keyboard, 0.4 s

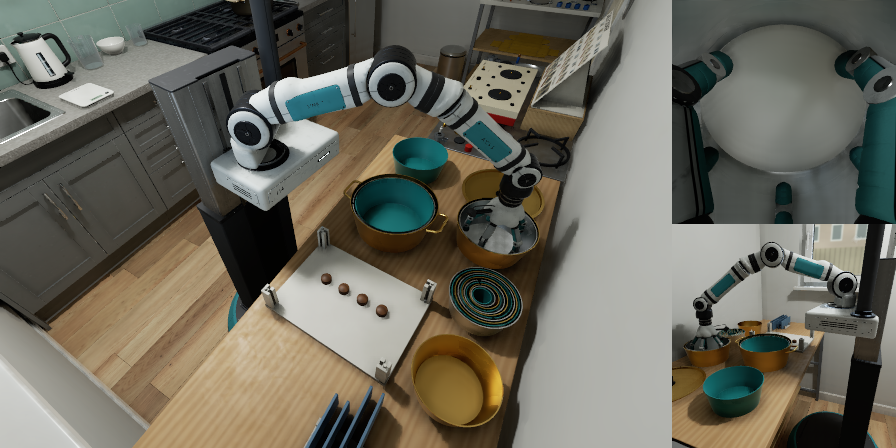R 447 793 662, 0 100 0, 73 0 69, 135, tips 0 -76 147, 72 -24 147, 45 61 147, -45 61 147, -72 -23 147. Base. Camera 835, -2 74 67, 100 3 0

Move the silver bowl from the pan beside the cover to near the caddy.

> a1 s1
